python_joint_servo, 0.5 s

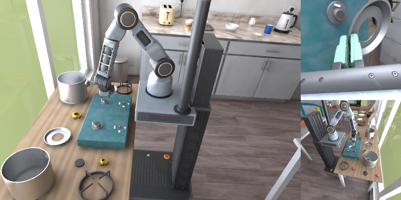R joints -17 32 134 -60 41 70, 363 -22 154, 2 -59 -81, 3 -81 59, 5. Torso joints 593. Base. Camera 128 1081 892, -2 -82 -57, -100 -3 8
arm.servo_j([-0.290, 0.556, 2.343, -1.042, 0.724, 1.214])
arm.gripper.move(0.005)
torso.move(0.593)
base.move(0.000, 0.000, 0.000)

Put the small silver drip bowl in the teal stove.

arm.servo_j([-0.322, 0.675, 2.239, -1.031, 0.723, 1.241])
arm.gripper.move(0.000)
